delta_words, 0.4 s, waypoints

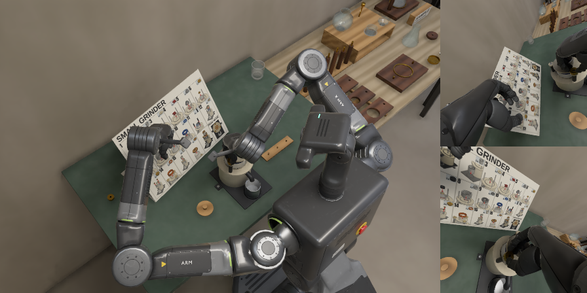R 26 1085 711, -1 100 -1, -30 1 96, 12, tips 15 33 124, 23 60 125, 6 60 125, -10 40 66, -21 40 59. L -175 985 676, 0 100 0, -9 0 -100, 26, tips 16 -27 124, 24 -67 126, 6 -68 125, -10 -40 66, -22 -39 60. Base. Camera 2078, -1 82 57, 100 1 0

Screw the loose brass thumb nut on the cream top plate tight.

R right 2 down 5 away 1 cw 54 tipright 1t501500500i500501500m500500500r500500499l500500499 L away 1 open 1t500500500i500500500m500500500r500499499l500500500 B500500500
